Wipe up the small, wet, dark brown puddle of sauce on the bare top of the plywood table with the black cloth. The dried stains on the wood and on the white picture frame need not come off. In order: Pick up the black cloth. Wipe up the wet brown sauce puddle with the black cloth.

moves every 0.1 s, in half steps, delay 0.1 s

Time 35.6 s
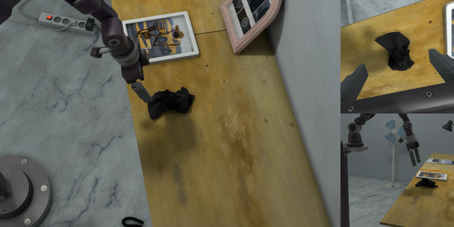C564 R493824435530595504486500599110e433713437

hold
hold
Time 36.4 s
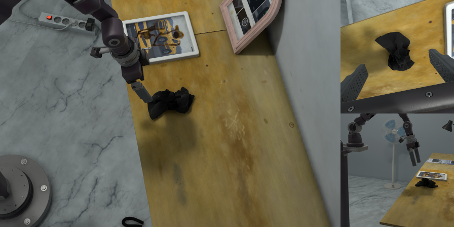C564 R493824435530595504486500599110e433713437

hold
hold
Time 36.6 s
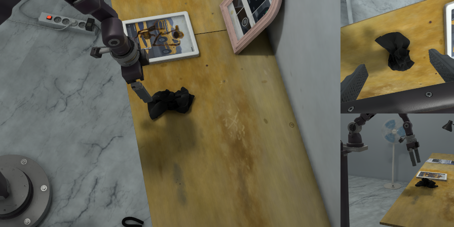C564 R493824435530595504486500599110e433713437

done
